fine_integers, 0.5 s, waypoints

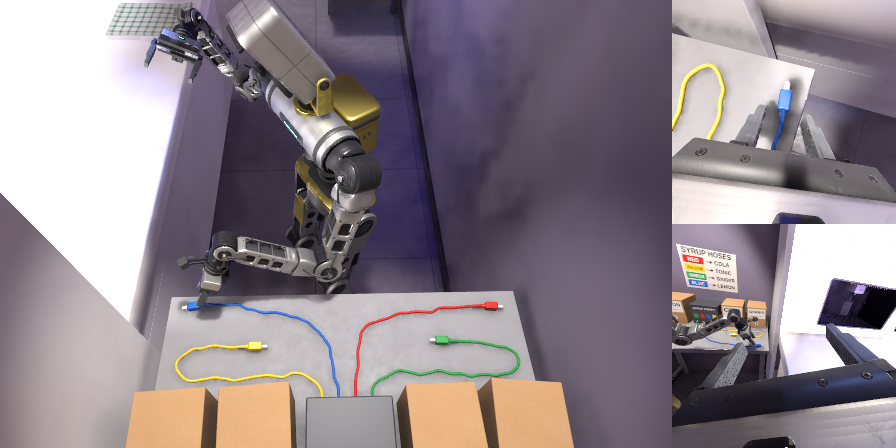R 297 -349 417, 65 76 -7, 72 -58 37, 110. L 506 131 68, 51 -4 -86, -43 -88 -21, 50. Base. Camera 492 794 1272, -30 -45 -84, -84 54 1
29737,-34909,41736,-16972,-12155,-18909,11000,50563,13143,6831,-28500,7416,-7989,4967,0,0,0

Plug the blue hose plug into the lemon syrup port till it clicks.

29724,-34919,41736,-16966,-12155,-18909,11000,50611,13104,6625,-28673,7473,-7663,4967,-9,0,2
